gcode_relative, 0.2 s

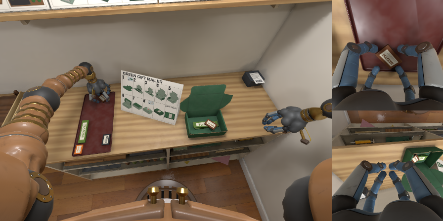R 485 -562 195, 22 28 -93, 56 75 36, 18, tips 0 -19 179, 18 0 178, 0 19 178, -19 0 179. L 795 509 24, 0 0 -100, -82 57 0, 82, tips 0 51 179, 50 0 178, 0 -51 179, -50 0 178. Base. Head 1 57. Camera 107 0 923, 54 1 -84, 2 -100 0

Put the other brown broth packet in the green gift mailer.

T1 G91 G1 X-0.3 Y-0.6 Z-0.2 A0.0 B0.0 C0.0 S18.7
T2 G91 G1 X0.0 Y-0.1 Z-3.2
